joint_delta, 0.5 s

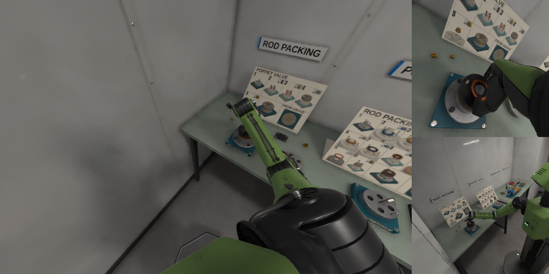R joints 22 37 97 -109 68, 496 -469 109, 0 0 -100, 19 -98 0, 30, tips 15 16 108, 16 77 109, 7 45 63, -10 43 56. Torso joints 740. Base. Head -26 49. Camera 120 -34 643, 59 -29 -75, -44 -90 0

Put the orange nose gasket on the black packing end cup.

R500501503498500485t500504499i500497499m500500501r500500500 T495 B500500500
